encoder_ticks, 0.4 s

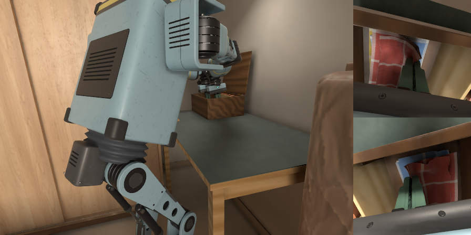R joints 111 -9 -108 41 -87 81 -4, 609 4 856, 5 -16 -99, -82 56 -14, 3. L joints 102 4 -74 27 72 -78 -103, 703 141 853, 11 -7 -99, 81 -57 13, 2. Torso joints 425. Base. Camera -419 -574 1073, 71 66 -24, 67 -74 -6
3316,1944,816,2517,1059,2970,2005,3,3208,2093,1207,2359,2871,1161,880,2,425,0,0,2048

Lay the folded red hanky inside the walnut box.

3317,1937,810,2502,1052,2970,1998,21,3209,2095,1211,2365,2870,1172,883,21,425,0,0,2048
